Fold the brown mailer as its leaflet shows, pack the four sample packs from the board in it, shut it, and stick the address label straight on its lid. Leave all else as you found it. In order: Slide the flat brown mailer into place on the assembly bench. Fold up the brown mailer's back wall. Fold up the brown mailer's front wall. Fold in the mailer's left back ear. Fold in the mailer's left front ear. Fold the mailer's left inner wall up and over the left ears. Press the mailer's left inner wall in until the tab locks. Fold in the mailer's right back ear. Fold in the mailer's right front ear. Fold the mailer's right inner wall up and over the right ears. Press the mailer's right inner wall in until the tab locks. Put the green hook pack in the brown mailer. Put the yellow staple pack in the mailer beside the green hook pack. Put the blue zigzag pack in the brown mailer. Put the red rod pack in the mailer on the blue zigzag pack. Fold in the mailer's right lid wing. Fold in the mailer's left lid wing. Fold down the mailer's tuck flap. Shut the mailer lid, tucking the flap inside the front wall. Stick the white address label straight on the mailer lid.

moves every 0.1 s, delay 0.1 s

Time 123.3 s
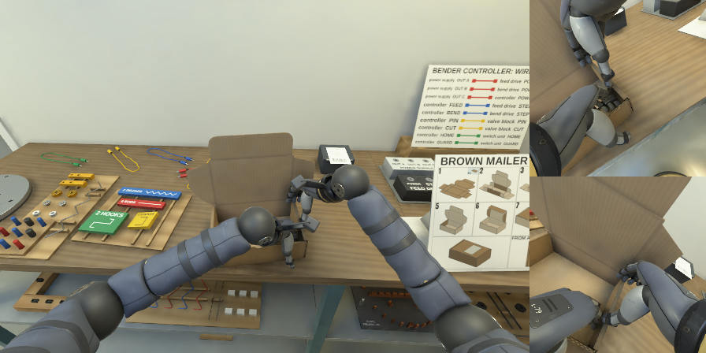C538 R524624366474597499481496598080t516500624i521594626m504595625r488594621l472594607e585615286 L519640343528595486481491402055t515488624i521418625m504418626r488417622l473416609e427610294

R499495499t500499500 L461479497503496506500
R499492500t499501500 L461479497502497506500
R500494500t498502500 L474486498501498505500
L491495499
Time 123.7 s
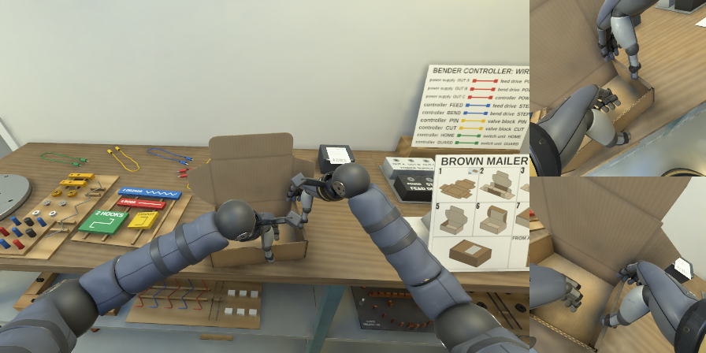C538 R524622366474597499481496598082t516498624i521594626m504594625r488594621l472594607e586614286 L503632343521597491486494401055t515488624i521418625m504418626r488417622l473416609e417606293

hold
hold
hold
hold
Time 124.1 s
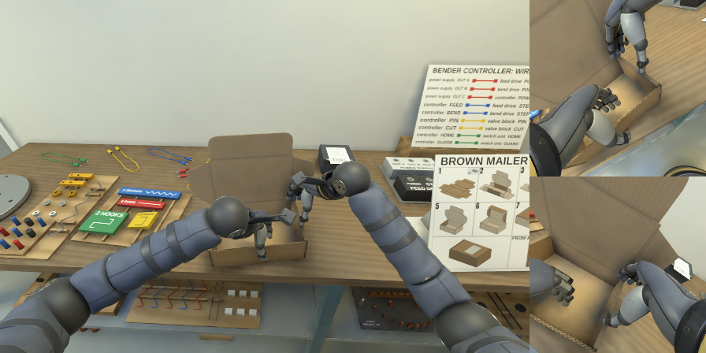C538 R524622366474597499481496598080t515499624i521594626m504594625r488594621l472594607e585614286 L502631342519598491487493401055t515488624i521418625m504418626r488417622l473416609e417606293

R500500499
R501500498 L501500498 B502500501
R501501495 L501500495 B504500501
R500501493 L500501493 B507500501
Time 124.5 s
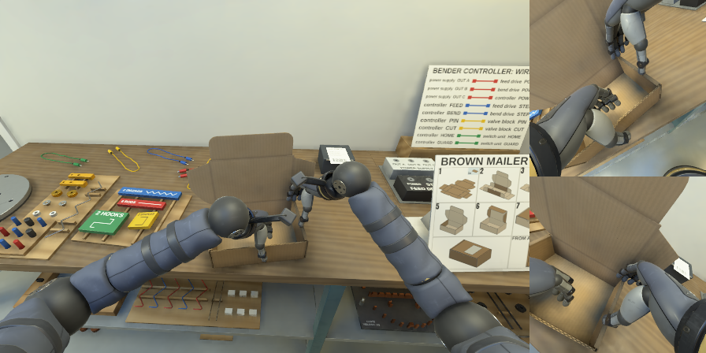C538 R524622365474597499481496598080t515499624i521594626m504594625r488594621l472594607e586615286 L502631342520598491487493401055t515488624i521418625m504418626r488417622l473416609e417606294

R501501491 L500501492 B509500502
R502500490 L501501490 B511500502
R501500488 L501501488e497500498 B512500503
R502500486500501500500 L502500486500501500500 B514500503
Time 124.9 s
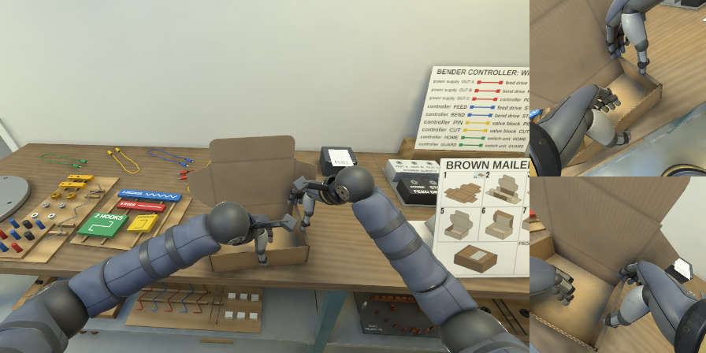C538 R524622361474597499481496598080t515499624i521594626m504594625r488594621l472594607e588616284 L503631337520598491487494401055t515488624i521418625m504418626r488417622l473416609e416607293

R502501485 L502500486 B515500503
R502501486 L502501486 B515500503
R503501486 L502500486 B514500503
R503499485 L503500485500501500500 B514500503
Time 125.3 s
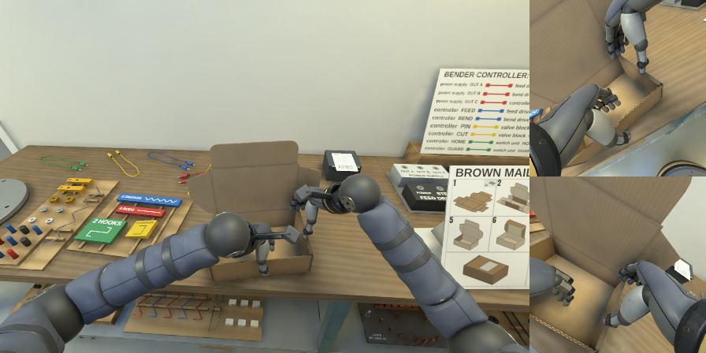C538 R525623354474597500482496598080t515499624i521594626m504594625r488594621l472594607e590618280 L503632331519598491486494401055t515488624i521418625m504418626r488417622l473416609e416608291

R503499485500500500500 L503500486 B514500503
R502500488500501500500 L502500488 B512500503
R502501490 L502500490 B510500502
R502500491 L502500491500501500500 B509500502
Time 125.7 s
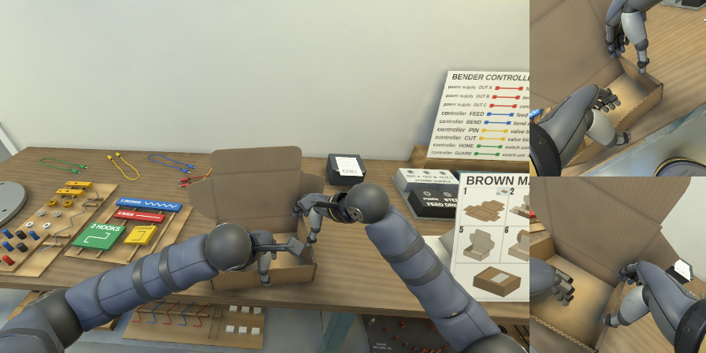C538 R526623348474597500483496598080t515499624i521594626m504594625r488594621l472594607e593620275 L505631325520598491485494401055t515488624i521418625m504418626r488417622l473416609e416610289

R502499493 L502500493 B507500501
R502500496 L501500496 B504500501
R502500498 L501500498
R501500498500501500500 L501499499
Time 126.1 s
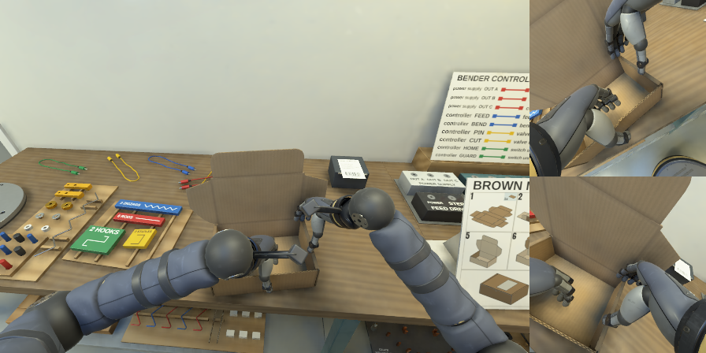C538 R527622346474597500483496598080t515499624i521594626m504594625r488594621l472594607e594620274 L505632323519598491484494401055t515488624i521418625m504418626r488417622l473416609e416610289

R501500499
R500500500 L500500500
hold
hold
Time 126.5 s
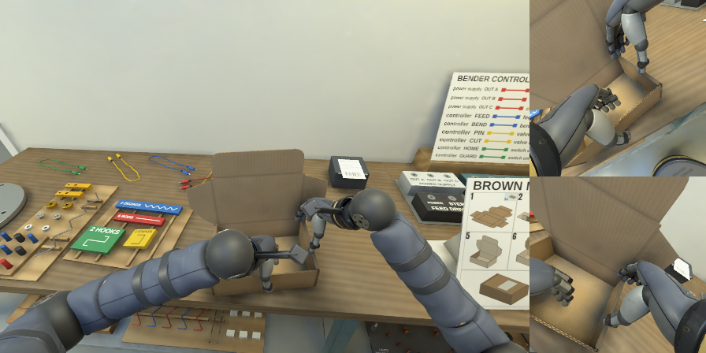C538 R527622346474597500484495599080t515499624i521594626m504594625r488594621l472594607e594620274 L505631323519598491484494401055t515488624i521418625m504418626r488417622l473416609e417610290

hold
R521495492503494500500 L501491499501493504500t500504500i500496500m500496500r500496500l500496500
R542491484507489500500 L501482499503487508500t500512500i500488500m500487500r500488500l500491499
R551490481508487501500 L502478499504485510500t500520500i500480500m500480500r500480500l500486496
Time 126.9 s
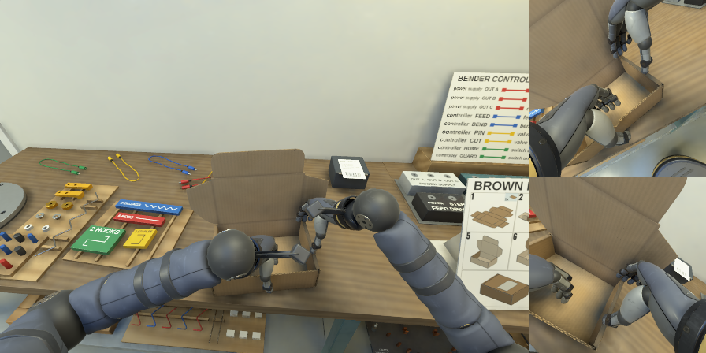C538 R534621343475597502478492597080t515499624i521594626m504594625r488594621l472594607e604618267 L506629323516598493492494401060t515491624i521416625m504416626r488415622l472413609e423609292

R551491480507487501500 L499479499503485511500t500518499i500485500m500482499r500485500l500488495e527486519
R549491481507487501500 L483482502502488510500r500491500l500490495e505476518
R543491484507488500500 L465485506503492508500i500497499r500496500e478465515
R525493490504492500500 L454491508502498504500m500499500l499496498e455469503
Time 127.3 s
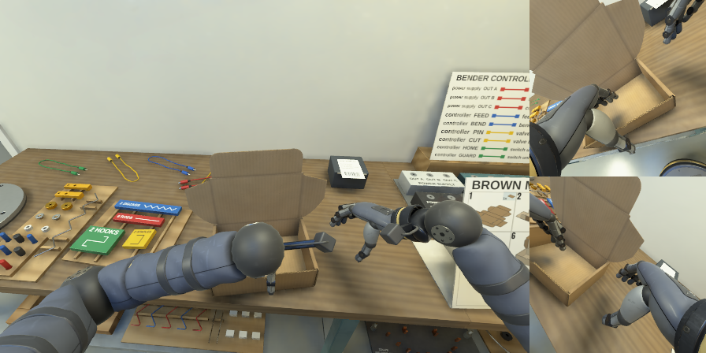C538 R557617334472596509457479588080t515499624i521594626m504594625r488594621l472594607e621609248 L497620325501600501513501401096t515511623i521398625m504396625r488396622l473399604e423599300

L449497509500503501500e444480488
L447499510499506500500e442487476
L447500510499506500500e443488469
L448500509500506500500e447485465
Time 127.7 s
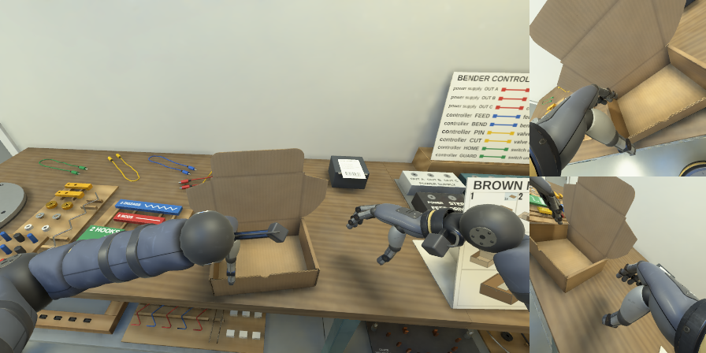C538 R560616333472596509455479587080t515499624i521594626m504594625r488594621l472594607e623607246 L477619328500600500507500400096t515511623i521396625m504395625r488395622l472397603e398592291

L449499509500506500500
L449499509500505500500
L448500510500505500500
L448501511501505500500
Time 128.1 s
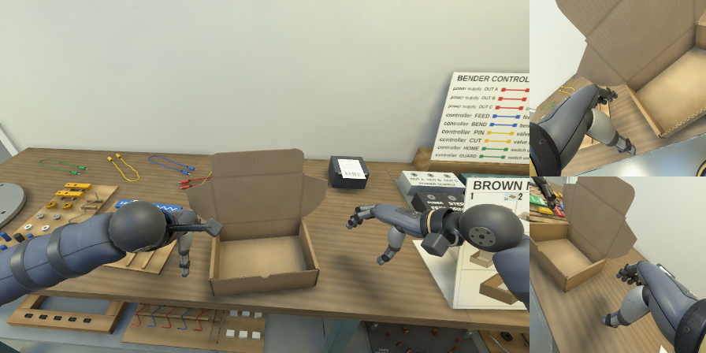C538 R560616334472596509455479587080t515499624i521594626m504594625r488594621l472594607e623607247 L454619333500600500498500400096t515511623i521396625m504395625r488395622l472397603e378584273

L449501512501503500500
L450502515500502500500
L450503517
L451503518
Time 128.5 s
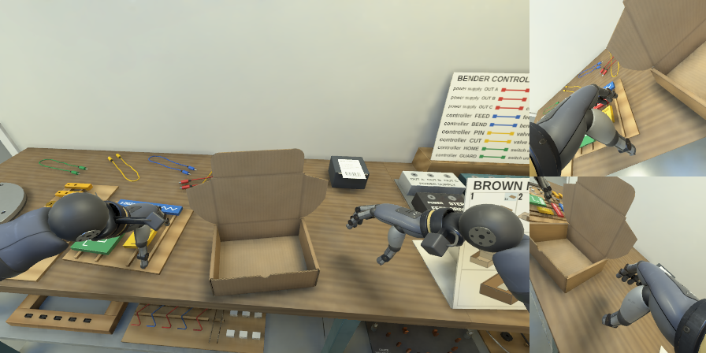C538 R560616334472596509455479587080t515499624i521594626m504594625r488594621l472594607e623607247 L429620340500600500493500400096t515511623i521396625m504395625r488395622l472397603e369577259

L451503518
L451504518
L451503518
L450503518e497492494
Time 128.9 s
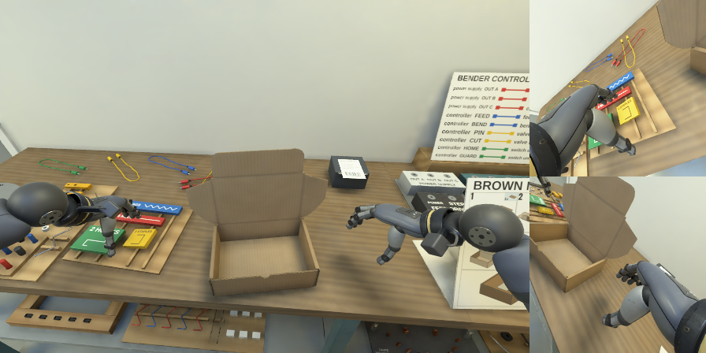C538 R560616334472596509455479587080t515499624i521594626m504594625r488594621l472594607e623607247 L407621348500600500493500400096t515511623i521396625m504395625r488395622l472397603e366573253

L452506518
L459515516
L469523512
L482516506
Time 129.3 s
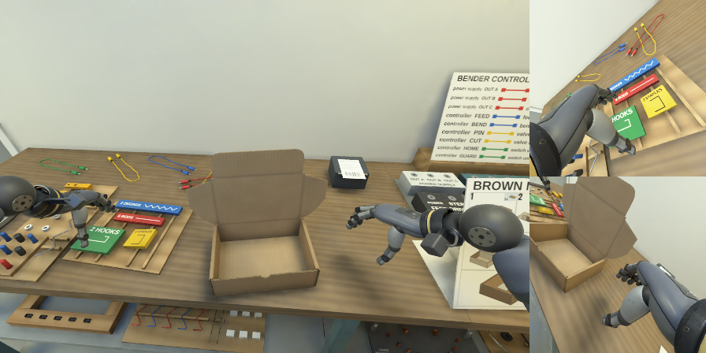C538 R560616334472596509455479587080t515499624i521594626m504594625r488594621l472594607e623607247 L389628355500600500493500400096t515511623i521396625m504395625r488395622l472397603e367574254

L495506501
hold
hold
hold
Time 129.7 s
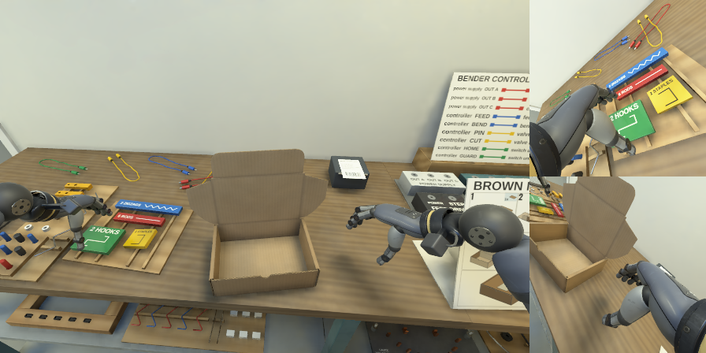C538 R560616334472596509455479587080t515499624i521594626m504594625r488594621l472594607e623607247 L387629356500600501494501400096t515511623i521396625m504395625r488395622l472397603e367574254

hold
R500500500 L499512500500501500500
L499524500
L500527500499501500500
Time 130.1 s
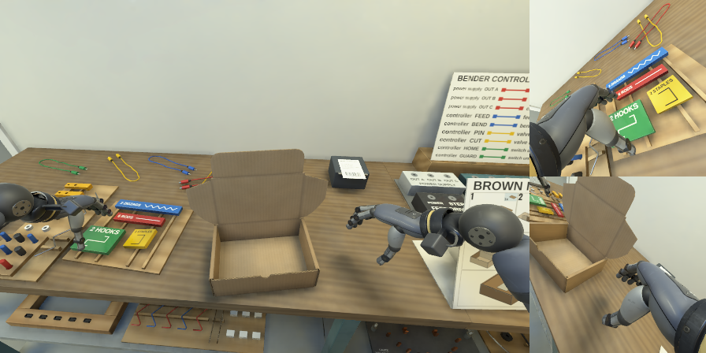C538 R560616334472596509455479587080t515499624i521594626m504594625r488594621l472594607e623607247 L387633356500600501493501400096t515511623i521396625m504395625r488395622l472397603e367576254

L500522500
L500513500
hold
hold
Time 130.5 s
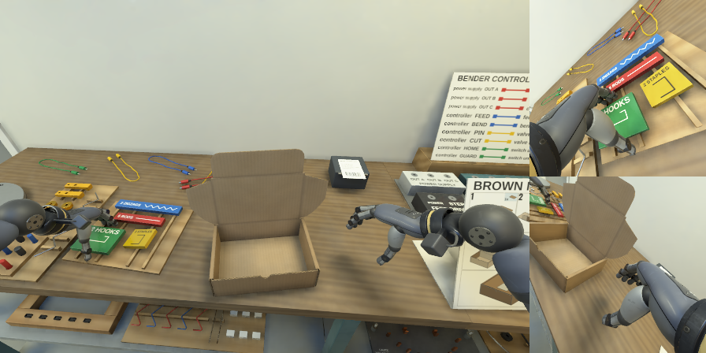C538 R560616334472596509455479587080t515499624i521594626m504594625r488594621l472594607e623607247 L387641356500600500492500400096t515511623i521396625m504395625r488395622l472397603e368578255

hold
hold
Lt500493501i500507501m500505500r500503500l500503502
Lt500485501i500515501m500513500r500511500l501509504
Lm500513500r500511500l501509504
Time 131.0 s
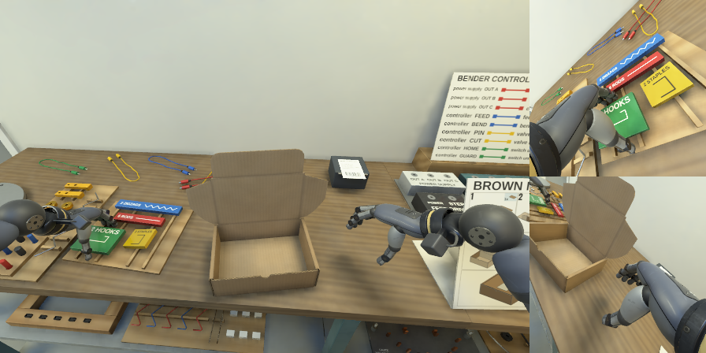C538 R560616334472596509455479587080t515499624i521594626m504594625r488594621l472594607e623607247 L387641356500600500492500400080t515500625i521407626m504404625r488402622l472403606e368578255

Lt500489500i500510500m500513501r500511500l500507503
Lt500498500i500499500m500499500l500504502
Lt500490501i500501500m500499500r500500499
Lt499482501i500505501m500500499r500500499
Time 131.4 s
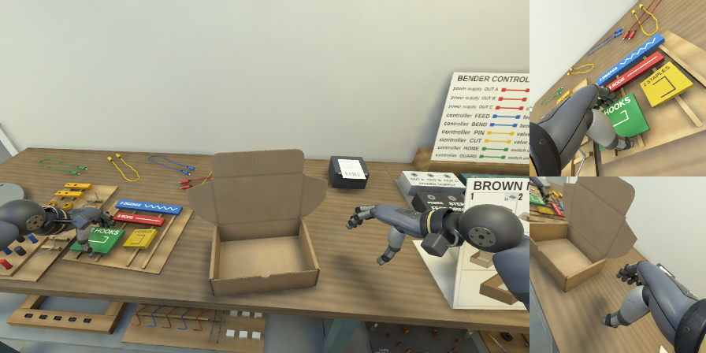C538 R560616334472596509455479587080t515499624i521594626m504594625r488594621l472594607e623607247 L387641356500600500492500400078t516500624i521408626m504406625r487407622l472408608e368578255

Lt499482501i499507501m500504500r500501500
Lt500483500i499511500m500507500r500504501l500502501
Lt500484500m500508500
hold
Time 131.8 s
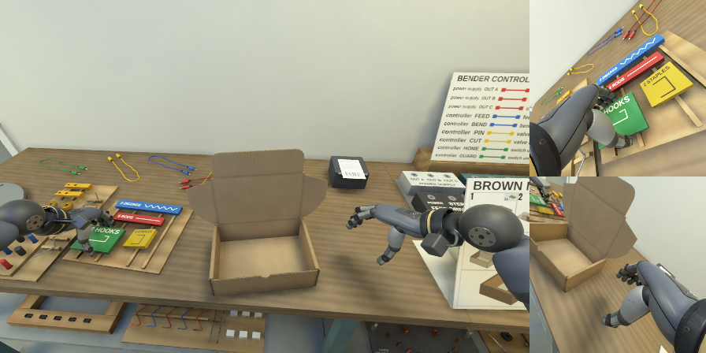C538 R560616334472596509455479587080t515499624i521594626m504594625r488594621l472594607e623607247 L387641356500600500492500400075t516498625i521409625m504407625r487406622l472410609e368578255

Lt499483500i500509501m500506500r501503500
Lt499482500r501502500
hold
L501499501
